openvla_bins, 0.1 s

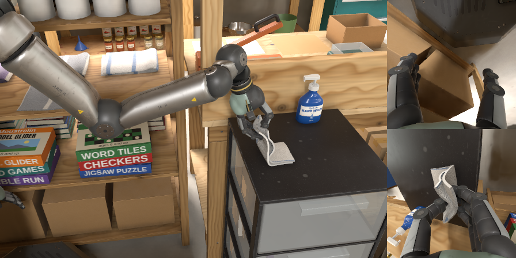R 180 0 1031, 39 73 56, -92 37 15, 5, tips 0 -11 145, 23 3 146, 0 11 149, -23 1 146. L -776 340 1500, 7 77 64, -76 45 -46, 126, tips 0 75 145, 23 -74 147, 0 -74 147, -23 -74 147. Camera 1571, -1 -82 -58

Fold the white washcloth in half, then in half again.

130 131 130 128 127 130 0 128 128 128 128 128 128 128 128 128 128 128 128 128 128 128 128 128 128 255 128 128 128 128 128 128 128 128 128 128 128 128
